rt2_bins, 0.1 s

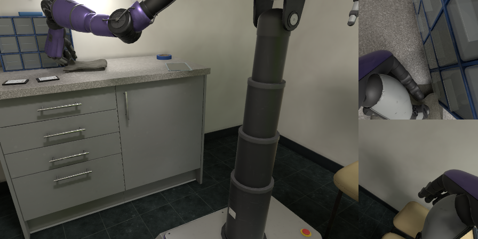R 661 75 1198, 0 0 -100, 100 0 0, 168, tips 26 -19 216, 37 182 218, 7 183 219, -22 184 213, -49 181 180. L -521 1070 967, 59 50 -63, 71 5 70, 3, tips 27 -61 217, 28 -103 220, 11 -76 130, -17 -70 116, -37 -68 105. Camera -663 -636 1231, 43 82 -39, 89 -46 0

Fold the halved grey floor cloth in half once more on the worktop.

0 128 128 128 128 128 128 0 128 128 128 128 128 128 128 128 128 128 128 128 128 128 128 127 128 127 128 128 128 255 128 127 128 128 130 128 128 128 128 128 128 128 128 128 128
